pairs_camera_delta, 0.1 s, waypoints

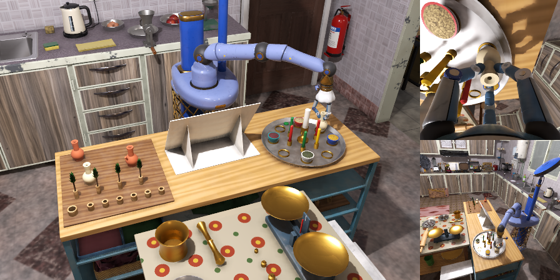R 571 -121 1992, 7 83 55, 96 10 -27, 18, tips 0 -19 147, 15 8 147, -14 7 147. Base. Camera 1176, 0 -81 -59

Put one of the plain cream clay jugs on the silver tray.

position x=+0 y=+6 z=+3 rotation rx=-0.1 ry=-0.1 rz=+0.1 grip=-14 thumb thumb_x=+0 thumb_y=+16 thumb_z=-8 index index_x=-13 index_y=-11 index_z=-8 middle middle_x=+12 middle_y=-11 middle_z=-7 | base forward=+0 left=+0 turn_left=+0.0
